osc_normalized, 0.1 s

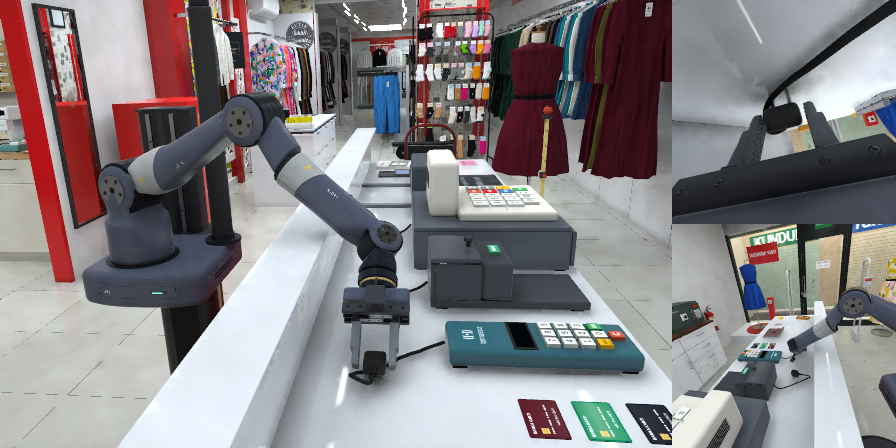R 410 559 34, 80 -1 -60, 2 100 0, 47. Camera 1143 609 482, -95 -13 -29, -13 99 -4

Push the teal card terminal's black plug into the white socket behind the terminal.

[0.000, 0.000, 0.000, 0.000, 0.000, 0.000, 0.87]
